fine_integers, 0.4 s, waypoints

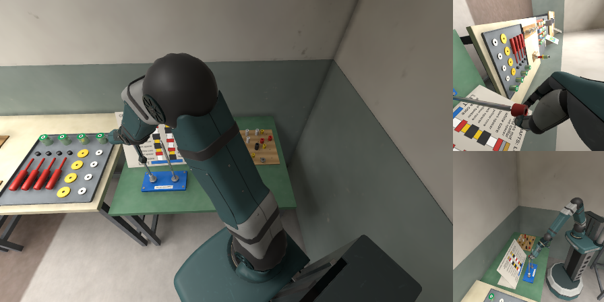R 641 125 1058, 53 -37 -76, 58 81 0, 10, tips 16 29 125, 15 62 126, 7 45 65. Base. Head -36 52. Camera 1 129 1645, 50 -36 -78, -58 -81 0
64092,12536,105828,7517,23412,-2712,981,1611,2865,12460,1533,6222,12607,683,4470,6509,0,0,0,-6208,9018

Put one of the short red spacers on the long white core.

64124,12601,100969,7528,23404,-2731,0,1697,3622,12275,1632,5509,12426,680,4467,6494,10,0,3,-6204,9018
